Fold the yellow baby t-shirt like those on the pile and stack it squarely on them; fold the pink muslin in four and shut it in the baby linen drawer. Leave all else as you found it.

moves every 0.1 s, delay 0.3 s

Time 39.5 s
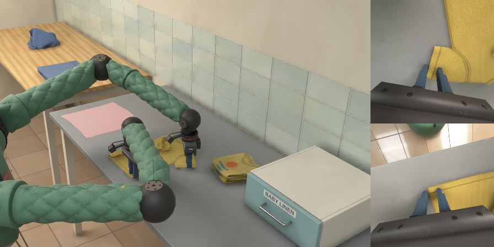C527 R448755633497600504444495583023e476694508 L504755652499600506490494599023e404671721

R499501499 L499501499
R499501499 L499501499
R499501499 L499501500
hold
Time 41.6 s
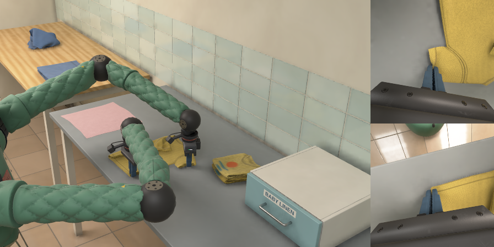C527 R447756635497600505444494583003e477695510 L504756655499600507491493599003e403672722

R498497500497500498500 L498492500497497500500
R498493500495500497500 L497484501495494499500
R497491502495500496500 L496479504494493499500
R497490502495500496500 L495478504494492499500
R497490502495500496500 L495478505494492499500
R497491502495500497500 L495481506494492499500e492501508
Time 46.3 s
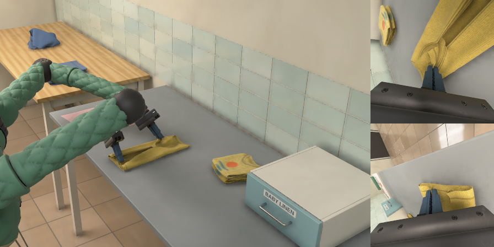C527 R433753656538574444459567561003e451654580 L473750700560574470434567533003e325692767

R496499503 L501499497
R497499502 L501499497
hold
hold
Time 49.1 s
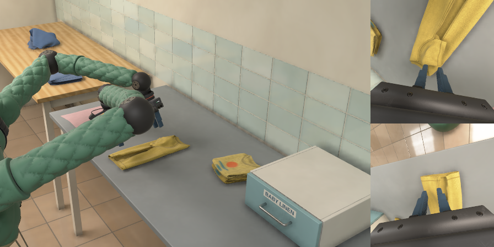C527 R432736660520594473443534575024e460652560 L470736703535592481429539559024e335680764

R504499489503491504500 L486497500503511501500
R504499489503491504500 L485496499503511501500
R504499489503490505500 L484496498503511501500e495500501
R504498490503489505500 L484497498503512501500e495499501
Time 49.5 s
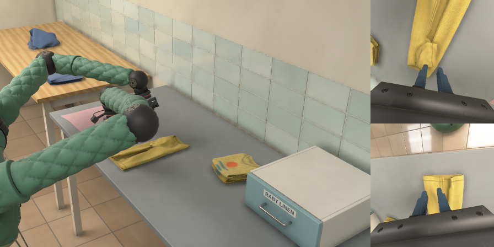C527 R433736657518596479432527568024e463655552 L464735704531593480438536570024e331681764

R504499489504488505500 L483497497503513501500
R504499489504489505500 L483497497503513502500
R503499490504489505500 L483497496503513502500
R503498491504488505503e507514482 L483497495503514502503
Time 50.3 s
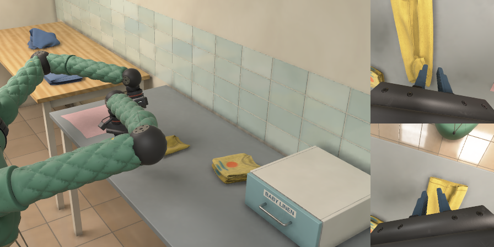C527 R437736649508600494411510544024e470663534 L451734702520596478467527590024e325682766

R501499495504486502500 L480499492504517500500
R500499496503485500500 L480499489505518498500
R499500497502485498500 L479500487505518497500
R500501497503485498500 L478500484505518497500e494500501
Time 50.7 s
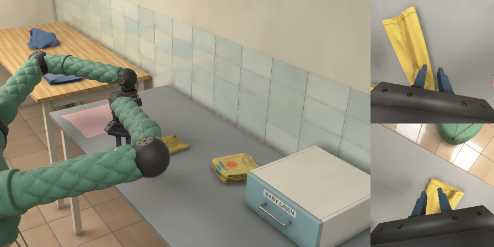C527 R438736647501600501403500526027e472669526 L443734700514597480488522597027e322683766

R499502496503485498500 L479500483505518497500
R500502496503485498500e502508495 L480500481506518497500
R499502497503485498500e502507496 L481501480505518497500
R499502497503486499500 L482502480505518497500
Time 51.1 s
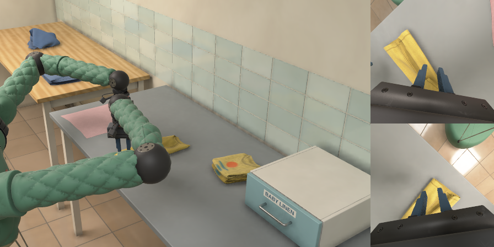C527 R438737646502600505400502504027e473672523 L434735695513598484515514598027e318683767

R499503497503486499500 L483502480505518497500
R499503498503486498500 L486502480505517497500
R499503498503485498500 L489502482505517497500
R499503498502486498500 L491502484505517498500
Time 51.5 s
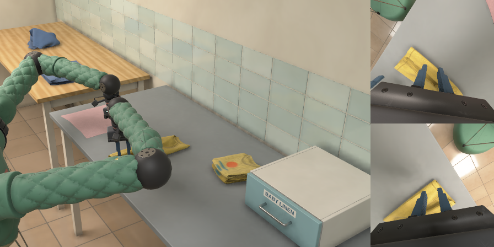C527 R438739645503599510402504483027e474675520 L426736687514598488541505591027e317683767

R499503499502489498500 L494503486504515498500
R498503499501492498500 L496503487503511498500
R498504499501494499500 L497504488503508499500
R498504500501495499500 L497505489503507499500e511497498
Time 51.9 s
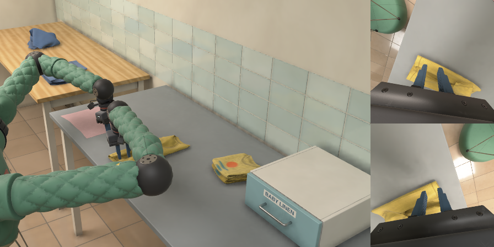C527 R438741644503599514407508463027e475678517 L422737680515598492562497578027e318683767

R498504501501495499500e500503504 L498506490503506499500e511496498
R498504501500496498500e500501506 L498506490503506499500
R498504501500496498500 L498507490503506500500
R498505501500496499500 L499508491503506500500
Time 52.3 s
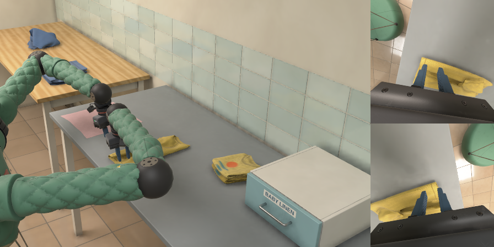C527 R437743645504599515411510455027e475680517 L421740675516598494571493570027e322682766

R498505501500497499500 L500507491502505499500
R498505501501497499500 L500507492502505499500
R497504502501497499500 L499507492502504499500
R498503502500497499500 L500506493502504500500
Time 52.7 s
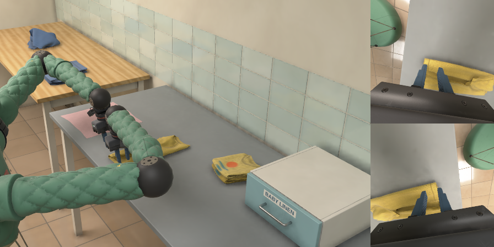C527 R437745646505599516414512450027e475680518 L421744672516599497577490563027e326682765

R498503502500497499500 L500505494502504500500
R498503501 L500505495502503500500
R499501500501499499500 L500503496501502499500
R499499499
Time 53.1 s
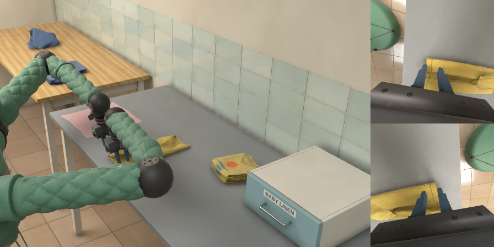C527 R436748647505599516417513446027e475682520 L421747669517599498581487558027e330682765

R499498499500500500500
hold
hold
R499502499 L499502499
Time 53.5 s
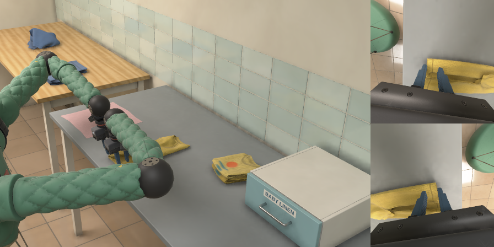C527 R436749647506598517418514445027e475682520 L421749668517598499582486555027e331682764

R499506499 L499505498
R499508499500499500500 L499507498
R499509499 L499508498
R499508500 L498508498
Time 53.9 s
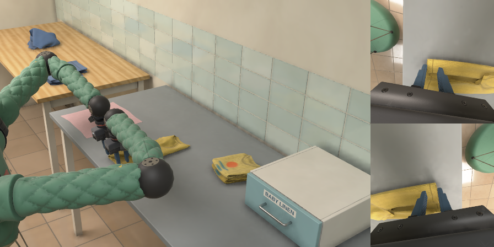C527 R436749647506598517418514445027e475682520 L421749668517598499582486555027e331682764

R499507500 L498507498e505501498
R499503499 L499504498500500500497
hold
hold
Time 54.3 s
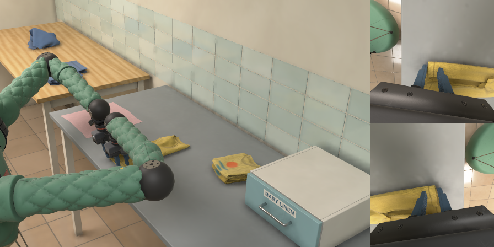C527 R436753648505598517418514444027e476685521 L421753668517598499582486555027e332684765

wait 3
R499499499
R499500499 L499499499501500500503
R500501499 L500500499
R500501499 L500501499
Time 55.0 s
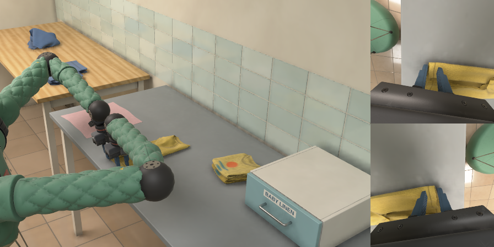C527 R436754647506598517418514444027e476686521 L421754668517598499582486555024e332683765

R500501500 L500501499
R499501500 L499501499
L499501499500500500497
R499501499 L500500499500500500509
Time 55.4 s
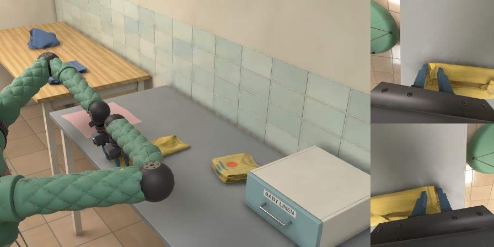C527 R436755647506598517418514444027e476686521 L421755668517598499582486555027e333683764

L500500499
L500501499
R500501500500500500495 L500500499500500500496
R501501500 L501500500
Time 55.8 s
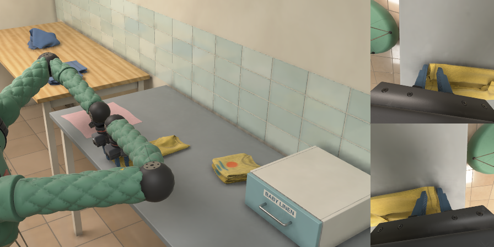C527 R436756648506598516418514444027e476686521 L421755668517598499582486555024e333684764

R501501500500500500490 L501500500500500500490
R502500501 L501500500
R501500501501500500495 L501500500500500500497
R501500501 L502500500
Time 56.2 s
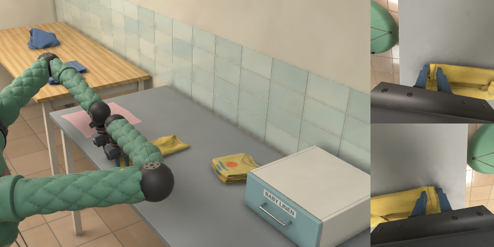C527 R436756648505599516418514444017e476687522 L422756668517598499582486555016e333684764

R501499500500500500496 L501500500500500500496
R501500500 L501500501
R501500500500500500497 L501500501500500500497
L502499500
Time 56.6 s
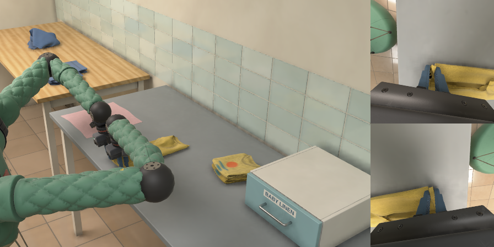C527 R437756649505598517418514444009e476687522 L422756668517598499582486555010e333684764

R501500500 L502500500
R501500500 L502500500
R501500500
L500500500
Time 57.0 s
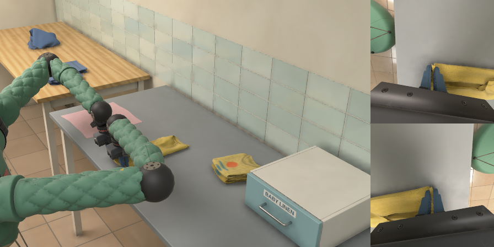C527 R437756649505599516418513444007e476687522 L423755669517598499582486555007e333684764

hold
R499501499
hold
hold
R500492500499500501500 L501492500499499502500
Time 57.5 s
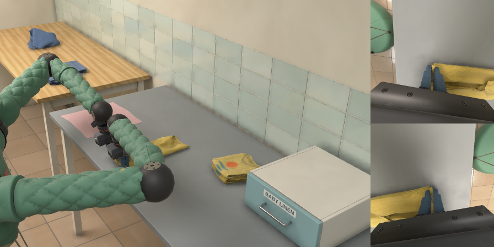C527 R438756649505599516418514444007e476687522 L423756669517598499582486555007e333684764

R501483501498500502500 L502483501499499503500
R502477502498500503500 L503478501498500503500
R503477502498500503500 L503477501498500503500
R504478503498500503500 L504478503498500503500
R506479504498500503500 L506478504498500503500
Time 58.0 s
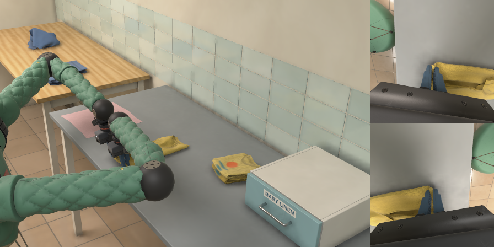C527 R438753650504599515418512444007e476686523 L424753670515599498582489556006e333683764

R508479505498500503500e499494507 L508479505498500504500e504493498
R509480505498500503500e499494508 L509481505498500504500e506492497
R510481506498500503500e499497509 L511481506498500503500
R512481507498500503500e499499511 L512481507498500503500
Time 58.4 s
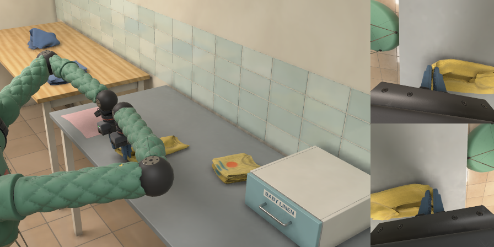C527 R440744651499599512417506444007e475683524 L426744671511599495582494556006e333681764

R513482508498500503500e499499512 L513483509498500503500
R514483510498500504500e499500514 L514483510498500503500
R514485510498500503500 L515484510498500503500
R515486510498500503500 L515486510498500503500
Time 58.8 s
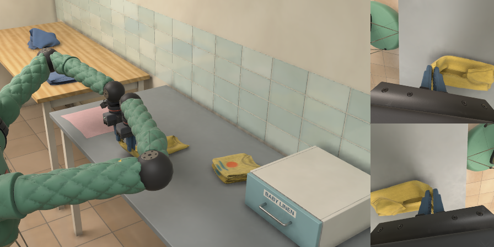C527 R445737654495599509417501444007e475680526 L431736674506599491583500556006e334678763

R517487510498500503500 L516487510498500503500
R518488511498500503500 L518488511498500503500
R518489512498500503500 L519489512498500504500
R518490512498500503500e497501521 L519490512498500503500
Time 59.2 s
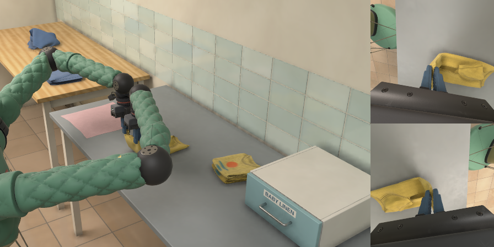C527 R451730659490599505417494444007e474678531 L437730679501599488582506556006e337676762

R519491513498500503500 L519491513498500503500e515497495
R519492513498500503500 L519493513498500503500
R520494513498500503500 L520493513498500503500
R520496513498500503500 L520496513498500503500
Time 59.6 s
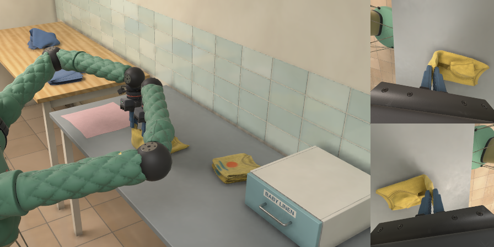C527 R459726665484599502418488444007e473678537 L445726685496599485582512556006e341675761

R520497513498500502500 L520497513499500503500
R519498513498500502500 L520498512499500503500e520500493
R519499512498500503500 L519499513498500503500e520501493
R519500512498500503500 L519500512498500503500e520502493
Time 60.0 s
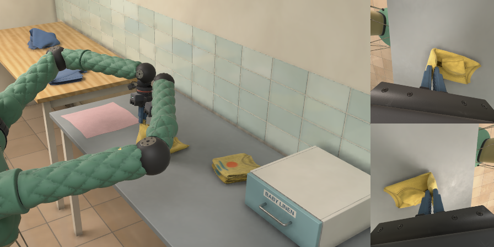C527 R468724671480598499419482444007e472679545 L454724691491598481581518555006e346674759

R520502513498500503500 L519502513498499503500
R518504512498500503500 L518503512498500503500
R518506512498500503500e491510532 L518505512498500503500
R516506510499500502500e491507529 L516506510499500502500
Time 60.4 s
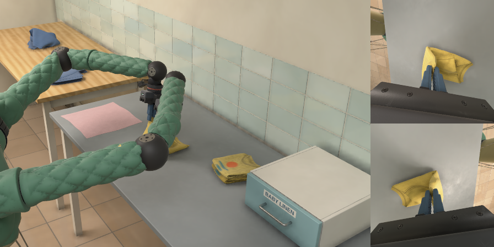C527 R477724677475597495420477445007e470680554 L463724697486597478580524555006e353674757

R509503506499500501500e493509524 L510504506499500501500
R503500501e495507514
hold
hold
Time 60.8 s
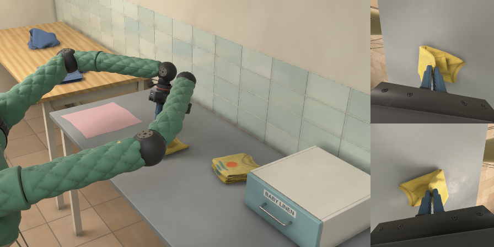C527 R484727682471595492421471446007e467682564 L470727702482595475579529554006e359675755

hold
hold
hold
hold
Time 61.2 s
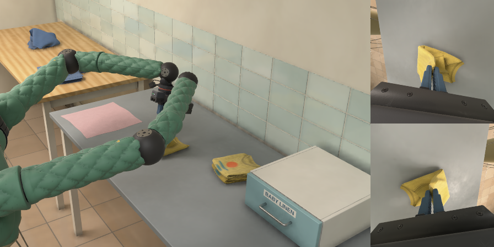C527 R485727683471595492421471446007e467682565 L471727703482595475579529554006e360676754

hold
hold
hold
hold
R505501502500501501500 L504501502500500502500
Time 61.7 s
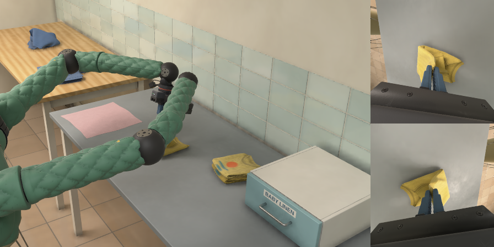C527 R485728683471595492421471446007e467682565 L471728703482595475579529554006e360676754

R510504505499501503500 L509504505499500503500
R512508507498500503500 L512507507499500503500
R512510507498500503500 L512509507498500502500
R510510507499500502500 L511509506498500502500
R510510505499500502500 L510510506499500502500e519507492
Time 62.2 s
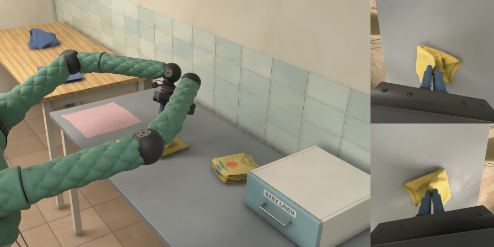C527 R488729685468594491421468447007e466684568 L474729705479594474578532554006e362676754

R508510505498500502500 L509511505499500503500e520507491
R508511504498500502500 L508511505498500503500
R506512505498500502500 L507512505498500503500
R506512504498500503500 L506512505499500502500
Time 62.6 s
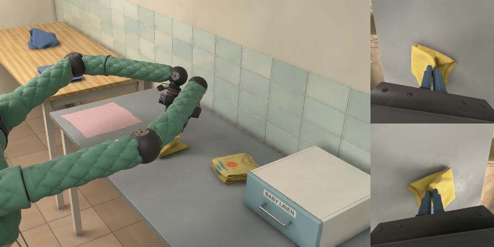C527 R493734688464593489423464448007e463688576 L479734708476593472577536553006e367678752

R504513503 L505513503499500502500
R504513501499500502500 L504513502499500502500
R503513500498500502500 L504512501498500503500
R501514500498500503500 L502513501498500503500e517511492
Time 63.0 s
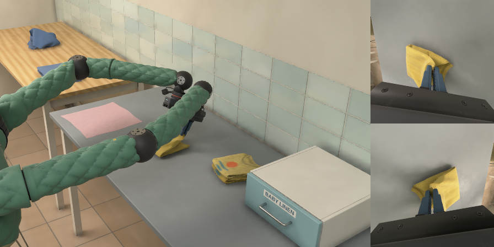C527 R497740691460591486424459449007e459692584 L482740711472591469575541552006e371681750

R499515499498500503500 L501514502498500503500
R499513498498500502500 L500512500499500502500
R498507498 L500507499
hold
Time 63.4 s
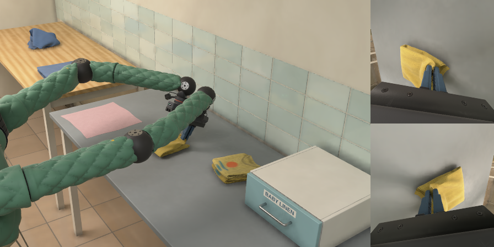C527 R498746692457589484426455450007e455696591 L484746712468589466574545550006e375685748

hold
hold
hold
R497499497501500499509 L500498500500500499510
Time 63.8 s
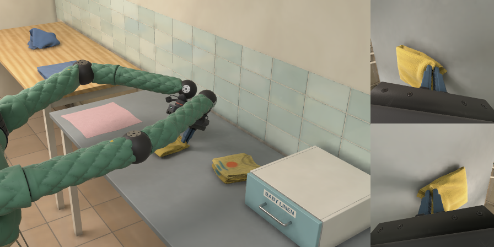C527 R498749692456588482427453451007e453699594 L484749712467588466573547550006e376686748

R497498497502499499521 L500497500500500498522
R499496497502500498500 L501495499501500497500
R499494499503500496500 L501493500503500496500
R501493500504500495500e496497504 L502492501504500495500
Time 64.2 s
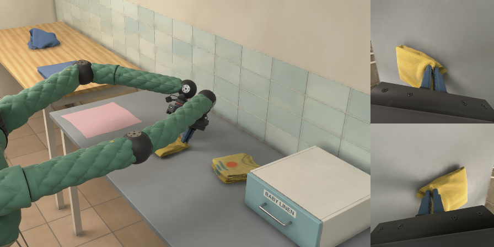C527 R498749692456588483427454450007e454699593 L484749712468588466573546550006e376686748

R502492500504500494500 L503492501504500495500
R504489501504500493500 L504489502504500494500
R504487502505500493500 L505486503505500492500
R503483502506500492500 L503482502506500491500e498492500
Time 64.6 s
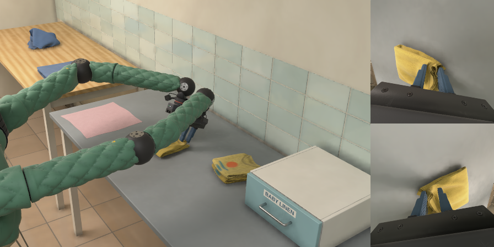C527 R499748692461591487424460448028e457697589 L485747713473591469576540552028e374685749

R502481501507500491500 L502482500506500491500e497491500
R501486499505500494500 L501486500504500494500
hold
hold
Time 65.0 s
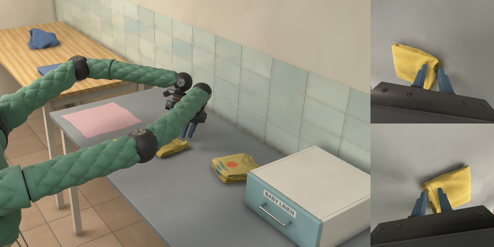C527 R501742694472596494421473445028e459692583 L487742714484596476580527554028e371682750

hold
hold
hold
R498497497 L498496498
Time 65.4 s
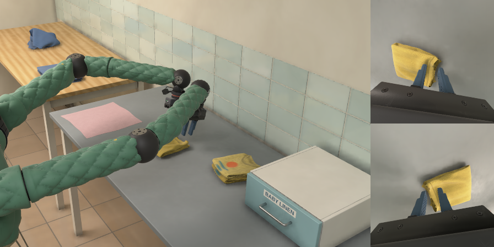C527 R501740694475597496420477445028e461689580 L487740714487597478581523555028e369680751

R498497497
hold
hold
hold
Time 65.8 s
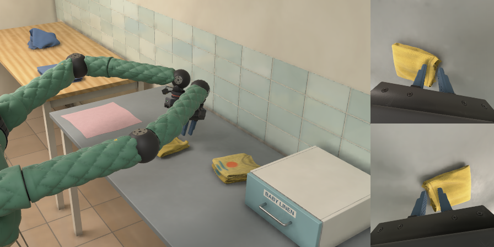C527 R501740694475597497420477445028e461689579 L487740714487597478581523555028e369679751

R499495496501500498500 L498495498501500499500
R498491494501500497500 L496492497502500498500
R498488491502500496500 L495490496502500497500
R497488490503500496500 L494490496502500497503
R498489487503501496500e505495488 L494490497502500497500
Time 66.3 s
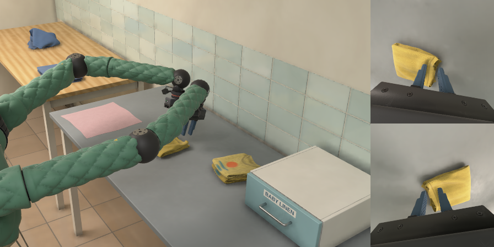C527 R501740693476597497420478445028e462689578 L487740714487597479581523555028e369679751

R498489486503500496500 L494490496503500496500
R498487483503500496500 L493490496503500496500
R497487482503500496500 L493490495502500496500
R498489479502501495500 L492492495503500496500
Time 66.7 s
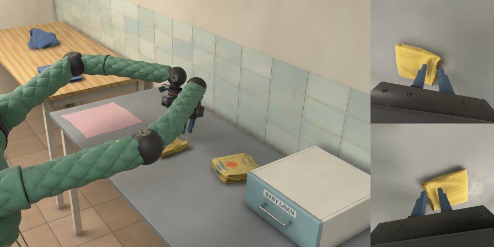C527 R500736689482598500418485444028e465685570 L485736713491598482582517555031e366678752

R497491477502501496500 L492496494503500496500
R497491472501501497500e506496476 L490498494503500497503
R498491469500502498500 L490498492503500497500
R497491464499503498500 L489498490504500496500
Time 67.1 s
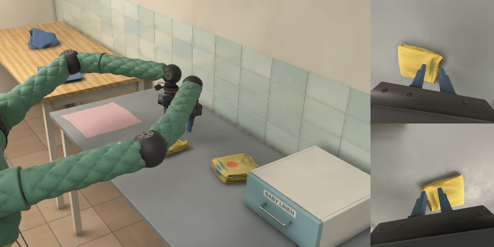C527 R500731682489599504417493444028e469681558 L482733712498599486582510556031e361676754

R496492458498503498500 L488498489504500496500e497498501
R496492454498503498500 L488499488503500497500
R496492451499503499500e504496460 L488499486503500497503
R496493447499503499500 L487500486504500497500
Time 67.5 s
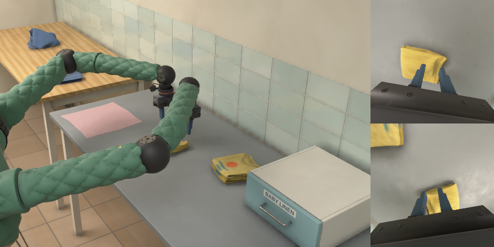C527 R499728670493600505415497447028e472677543 L478733709503600491583503556034e357676756

R496493446498503498500 L488499485504500497500
R495495444498503498500e500499455 L488500485504500497500
R494495444498503498500e498499455 L489500486503500496503
R493496443498503498500e496500453 L490500486503500496500
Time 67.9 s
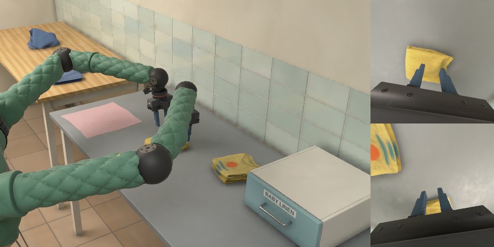C527 R498726650496600503413498451028e474674523 L473733704507600496583496556037e353674757

R493497445498503499500e494501454 L492500487504500497500
R492498446499503500500e493503455 L494500487504500498500
R491498447499503500500e491504454 L494501488503499498500
R490498448500503500500e490506456 L495502489503499498500
